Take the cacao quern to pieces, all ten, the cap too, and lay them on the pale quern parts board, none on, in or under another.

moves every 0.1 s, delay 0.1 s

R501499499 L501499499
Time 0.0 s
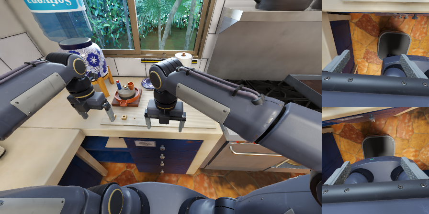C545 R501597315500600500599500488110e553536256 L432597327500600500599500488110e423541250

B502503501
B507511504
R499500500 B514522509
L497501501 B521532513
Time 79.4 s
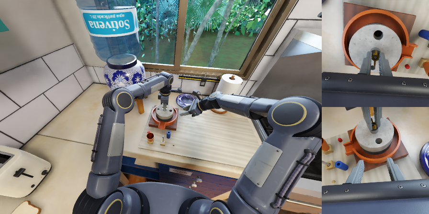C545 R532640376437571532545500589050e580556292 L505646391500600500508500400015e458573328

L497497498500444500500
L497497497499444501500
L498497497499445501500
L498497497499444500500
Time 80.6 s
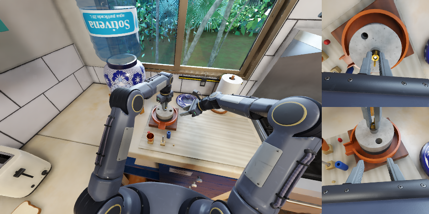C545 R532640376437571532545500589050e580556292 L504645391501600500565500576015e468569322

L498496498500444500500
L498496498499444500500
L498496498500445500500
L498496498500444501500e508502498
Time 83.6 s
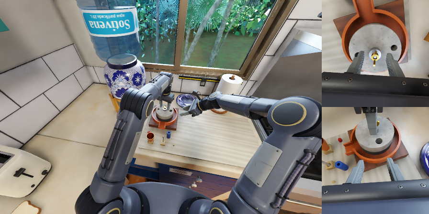C545 R532640376437571532545500589050e580556292 L504645391500600500414500551048e478569319

L499497499501522500500
L499497499501534500500
L499498499500544500500
L499499500500549500500
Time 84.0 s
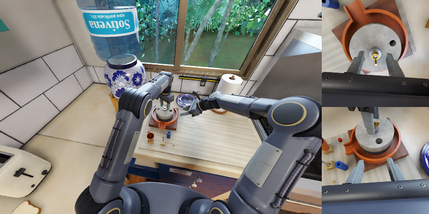C545 R532639376437571532545500589050e580556292 L504644391500600500440500580048e475568320

L499500500500553500500
L499500499500555500500
L499499499500555500500
L499499498500554500500
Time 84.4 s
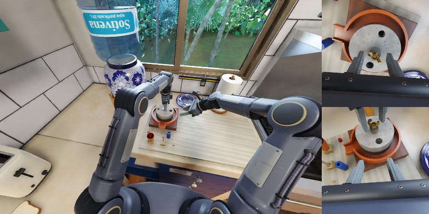C545 R532640376437571532545500589050e580556292 L504645391500600500505500600048e472568321

L499500498500554500500
L499500499499555500500
L499500499499556500500
L500500499500554500500
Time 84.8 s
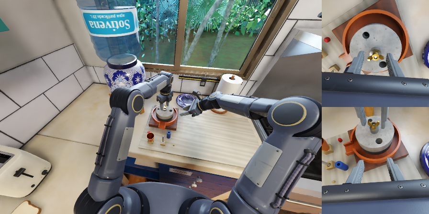C545 R532639376437571532545500589050e580556292 L504645391500600500582500557048e467570324

L499500499500554500500
L500499499500555500500
L499500499500556500500
L500500498500554500500
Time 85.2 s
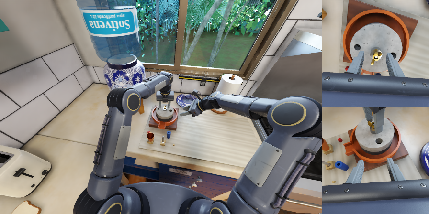C545 R532640376437571532545500589050e580556292 L504645391500600500599500489048e465570325

L499499498500555500500
L499499498500556500500
L499499498500556500500
L499500499500556500500
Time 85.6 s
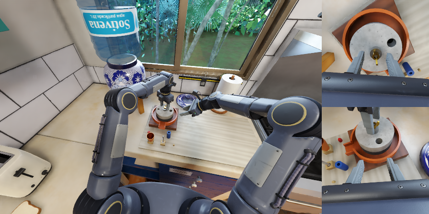C545 R532639376437571532545500589050e580556292 L504645391500600500552500415048e460572327

L499500499500556500500
L499499499500555500500e491508507
L500499498500555500500
L500499498500555500500
